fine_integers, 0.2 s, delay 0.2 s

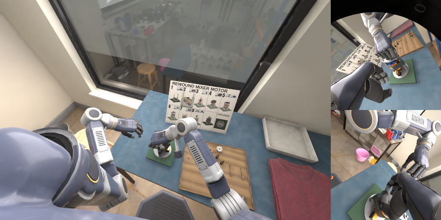R 339 146 133, 0 0 -100, -26 97 0, 4, tips 19 33 105, 19 61 108, 7 44 72, -10 40 65, -21 40 58. L 350 286 154, 10 -18 -98, -46 87 -21, 19, tips 15 -30 125, 21 -64 125, 4 -65 126, -12 -65 122, -28 -67 109. Base. Camera 105 28 764, 60 22 -77, 34 -94 0
33883,14573,13286,-4082,31123,26,415,1881,3340,10528,1871,6068,10824,650,4442,7162,-950,4041,6476,-2141,4000,5780,34970,28614,15405,-7389,29810,-3085,1937,1499,-2987,12463,2097,-6395,12528,413,-6452,12553,-1245,-6519,12166,-2755,-6743,10947,0,0,0

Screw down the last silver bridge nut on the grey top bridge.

33885,14638,13230,-4082,31119,38,0,853,3786,10536,2699,5504,10779,648,4442,7127,-956,4051,6476,-2120,3998,5779,34977,28638,15399,-7389,29811,-3072,1935,1510,-2953,12471,2095,-6415,12533,414,-6439,12607,-1248,-6566,12168,-2746,-6727,10944,22,1,-1
